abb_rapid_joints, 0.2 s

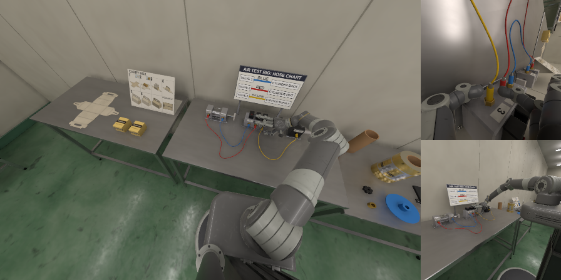R joints 36 83 28 50 -6 84 -147, 732 -84 50, 7 76 -65, 4 64 76, 26, tips 0 -26 158, 30 122 159, 0 24 160, -30 125 157. Torso joints 881. Base. Camera 10 170 888, 55 11 -83, 19 -98 0
MoveAbsJ [36.3,82.6,28.3,49.9,-6.2,84.3,-146.7], vmax, fine, tool0;
g_MoveTo 26.1;
Set_thumb [0.0,-25.8,157.9];
Set_index [30.3,122.1,159.4];
Set_middle [0.0,23.7,160.0];
Set_ring [-30.3,124.9,156.9];
Set_torso [881.1];
Set_base [0.0,0.0,0.0];

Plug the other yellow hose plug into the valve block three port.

MoveAbsJ [37.4,79.1,28.1,54.0,-6.0,82.9,-145.8], vmax, fine, tool0;
g_MoveTo 25.5;
Set_thumb [0.0,-25.4,158.1];
Set_index [30.3,125.2,156.3];
Set_middle [0.0,23.1,159.7];
Set_ring [-30.3,125.2,156.6];
Set_base [0.1,0.0,0.0];
